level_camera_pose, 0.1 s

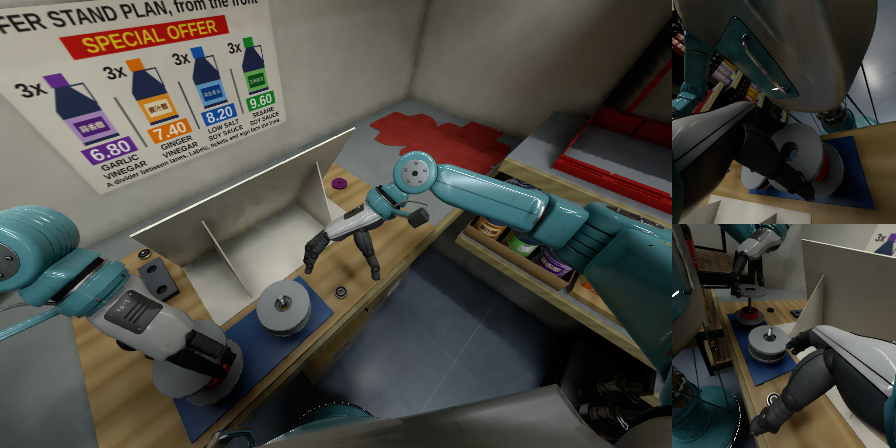R 11 412 238, -6 88 -47, -99 0 13, 96, tips 15 -17 121, 21 111 121, 4 111 123. L -209 382 88, 0 100 -2, -96 1 29, 93, tips 16 8 124, 21 -100 126, 4 -100 125. Base. Camera 526, 0 75 66, 100 0 0
R503603310494588453401500513096t500500500i500500500m500500500 L448596272500600498404501529093t500500500i500500500m500500500 B500500500

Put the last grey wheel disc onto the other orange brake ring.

Rt499499500m500500499 L448596272500600497404501529078t501486503i499507502m501506500
